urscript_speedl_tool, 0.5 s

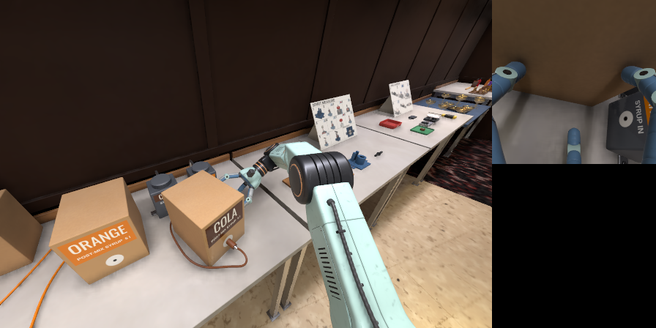R -68 481 492, -74 46 -49, -57 -5 82, 115, tips 0 -67 146, 53 36 147, -57 33 147. Base. Camera 564, 0 55 83, 100 0 0

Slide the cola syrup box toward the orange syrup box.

speedl(in_tool([0.051, -0.041, 0.089, -0.20, -0.02, 0.11]), a=5)
rq_move(18)
set_thumb([0.000, 0.001, 0.001])
set_index([0.006, -0.005, -0.004])
set_middle([0.000, 0.000, 0.000])
set_base([0.000, 0.000, 0.000])
